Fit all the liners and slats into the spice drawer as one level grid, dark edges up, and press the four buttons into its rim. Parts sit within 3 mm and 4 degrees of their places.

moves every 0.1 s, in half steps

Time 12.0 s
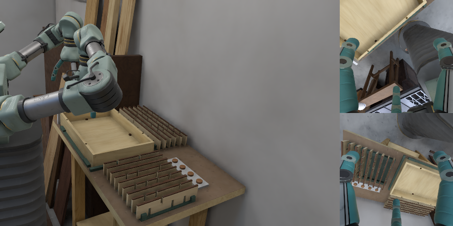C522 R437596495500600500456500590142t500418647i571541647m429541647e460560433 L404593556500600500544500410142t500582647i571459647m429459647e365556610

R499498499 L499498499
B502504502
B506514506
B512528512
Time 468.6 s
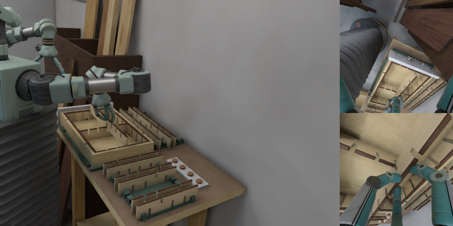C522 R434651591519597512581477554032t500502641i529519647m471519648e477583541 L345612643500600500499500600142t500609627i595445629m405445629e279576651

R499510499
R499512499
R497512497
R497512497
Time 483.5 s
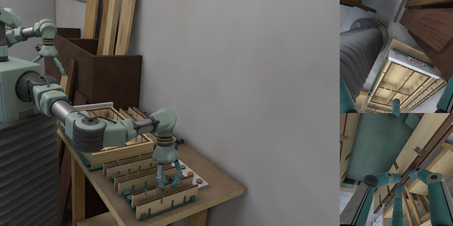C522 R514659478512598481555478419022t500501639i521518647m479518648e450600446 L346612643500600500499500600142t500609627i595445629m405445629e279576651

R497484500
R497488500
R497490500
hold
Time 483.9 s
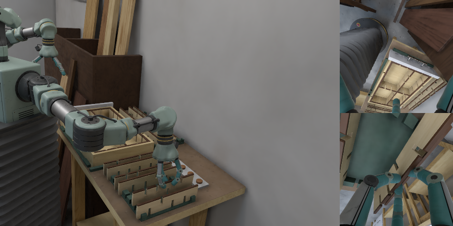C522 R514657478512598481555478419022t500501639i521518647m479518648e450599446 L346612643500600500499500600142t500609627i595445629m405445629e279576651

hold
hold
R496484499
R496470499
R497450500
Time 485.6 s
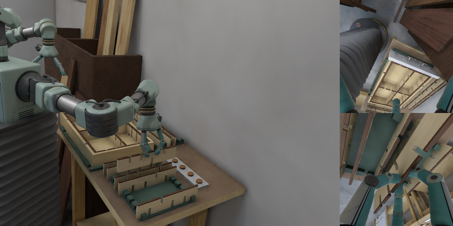C522 R494642507513597479555475420022t500501639i521518647m479518648e459590454 L346612643500600500499500600142t500609627i595445629m405445629e279576651

R439496581
R441498582
R441498579499500499500
R439498578
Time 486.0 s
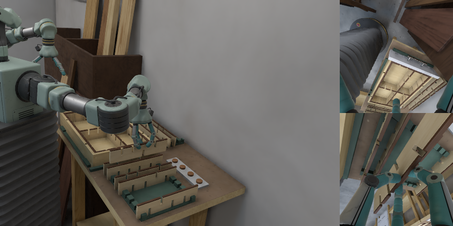C522 R486642519513597479555475420022t500501639i521518647m479518648e466591464 L346612643500600500499500600142t500609627i595445629m405445629e279576651

R438498579
R438498582
R439496584499500501500
R439494584
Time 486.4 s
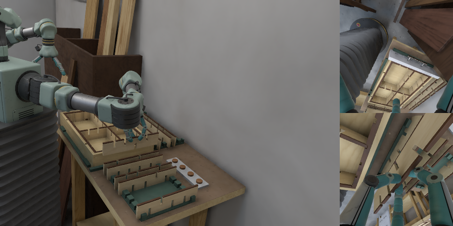C522 R474643535513597478555474420023t500502639i521519647m479518648e474592478 L346612643500600500499500600142t500609627i595445629m405445629e279576651

R439496584497500500500
R441498582
R445502581e526502613
R449504574e517492602
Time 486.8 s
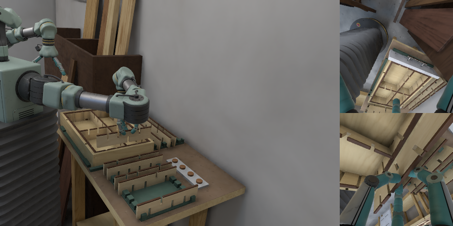C522 R465643549513596476555473421022t500501639i521519647m479518648e480595497 L346612643500600500499500600142t500609627i595445629m405445629e279576651

R453504567e510484592
R463506551 Le503506500
R472508537e503494554
R483508520
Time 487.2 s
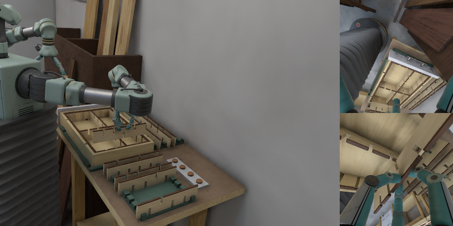C522 R459644559513596476555473421022t500502639i521519647m479518648e481594510 L345612643500600500499500600142t500609627i595445629m405445629e279576652

hold
hold
hold
hold
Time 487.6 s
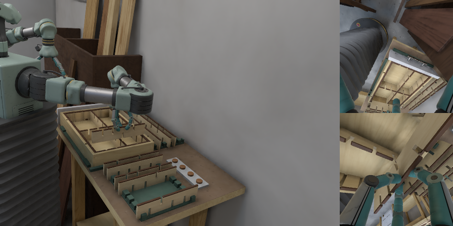C522 R458645560513596476555473421023t500502639i521519647m479519648e481593511 L346612643500600500499500600142t500609627i595445629m405445629e279576652

hold
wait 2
R497498497
R497500497
R497502497e500496500
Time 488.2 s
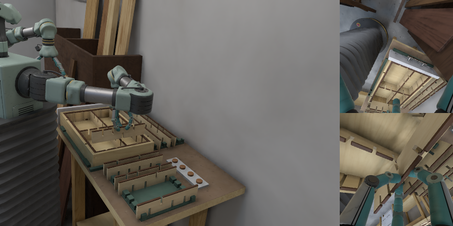C522 R458645560513596476555473421022t500502639i521519647m480518648e481593511 L346612643500600500499500600142t500609627i595445629m405445629e279575652

R497506497501500501500
R494506497
R494510497
R494506497503500500500
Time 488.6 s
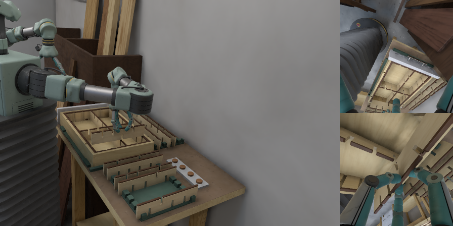C522 R458647560513596477555474421023t500502639i521519647m480519648e481593510 L346612643500600500499500600142t500609627i595445629m405445629e279575652

R496502499
hold
hold
hold
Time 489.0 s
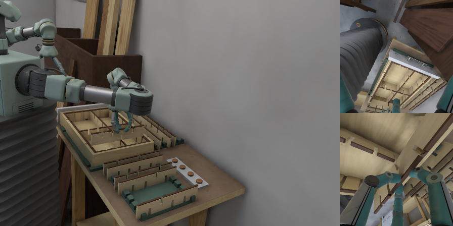C522 R457647560513597478555475420022t500501639i521519647m480518648e481593510 L346612643500600500499500600142t500609627i595445629m405445629e279575652

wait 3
R497496500
R497498500
R497500500501502501500
hold
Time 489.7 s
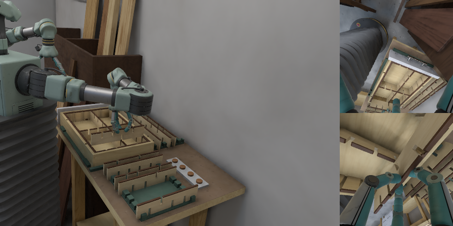C522 R457648560512597478555475420023t500502639i521519647m480519648e481593510 L346612643500600500499500600142t500609627i595445629m405445629e279575652

R499500499
R499500499
R499500499
R499502499
